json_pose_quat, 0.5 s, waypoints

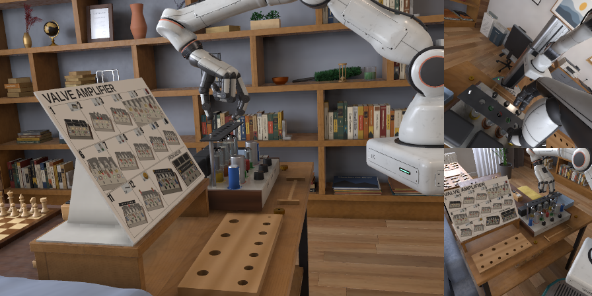R 556 -265 1020, 3 0 -100, -94 34 -3, 56, tips 21 28 177, 33 105 178, 9 105 178, -14 57 94, -30 56 84. Base. Camera 699 1028 1178, -10 -98 -20, -99 12 -6
{"arm": {"position": [0.556, -0.265, 1.020], "rotation": [0.015, -0.576, 0.818, -0.009], "gripper": 0.056, "thumb": [0.021, 0.028, 0.177], "index": [0.033, 0.105, 0.178], "middle": [0.009, 0.105, 0.178], "ring": [-0.014, 0.057, 0.094], "little": [-0.030, 0.056, 0.084]}, "base": [0.000, 0.000, 0.000]}

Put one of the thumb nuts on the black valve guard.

{"arm": {"position": [0.515, -0.298, 1.019], "rotation": [0.010, -0.601, 0.799, -0.008], "gripper": 0.049, "thumb": [0.022, 0.035, 0.176], "index": [0.033, 0.102, 0.178], "middle": [0.009, 0.102, 0.178], "ring": [-0.014, 0.057, 0.092], "little": [-0.030, 0.056, 0.083]}}
